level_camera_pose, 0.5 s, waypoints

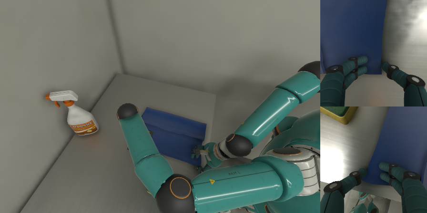R 153 689 241, -38 92 10, -4 -13 99, 25, tips 0 -22 146, 12 19 147, -12 21 147. L -105 692 332, 1 100 5, -31 5 -95, 27, tips 0 24 145, 12 -20 146, -12 -21 146. Camera 1620, 0 79 61, 100 0 0
R538672310462592510496487599025t500500500i500500500m500500500 L474673333501600505469505405027t500500500i500500500m500500500

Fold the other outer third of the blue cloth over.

R538674311463592512497486599010t500508500i500491500m500496500 L474674333501600505469505405015t500495500i500507500m500506500
